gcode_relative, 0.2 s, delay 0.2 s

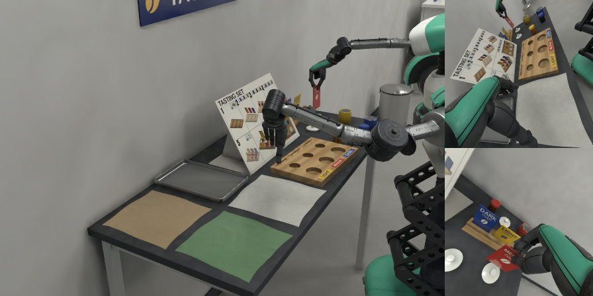R 475 -474 984, 1 -1 -100, 93 -38 1, 0, tips 16 41 124, 23 53 125, 6 52 125, -10 43 56, -22 42 51. L 595 307 1022, 0 0 -100, 0 100 0, 96, tips 15 12 123, 21 -106 124, 4 -106 125, -13 -107 122, -28 -104 102. Base. Camera 523 1688 1676, 16 -89 -42, -99 -17 -3

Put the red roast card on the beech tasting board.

T1 G91 G1 X3.8 Y36.3 Z-0.8 A0.0 B-0.1 C-0.8 S0.0
T1 M100 (index) -0.3 -1.1 -0.6
